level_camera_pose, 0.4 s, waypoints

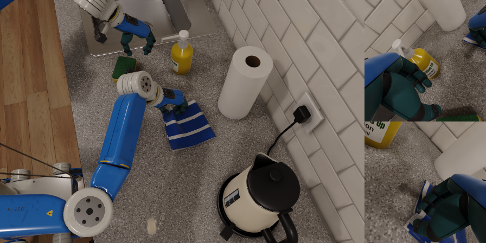R 17 812 471, 0 100 0, 96 0 28, 17, tips 16 34 122, 21 65 124, 4 66 124. L -92 701 618, -4 100 -2, -96 -4 -28, 34, tips 15 -22 124, 21 -71 125, 4 -72 125. Base. Camera 829, 6 88 47, 100 -7 0
R504703368500600500596500528017t500500500i500500500m500500500 L477675405496600498404496472034t500500500i500500500m500500500 B500500500

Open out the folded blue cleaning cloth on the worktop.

R504704368499600499596501528021t499494502i500501501m500499501 L477675405496600498404496473034m500501500
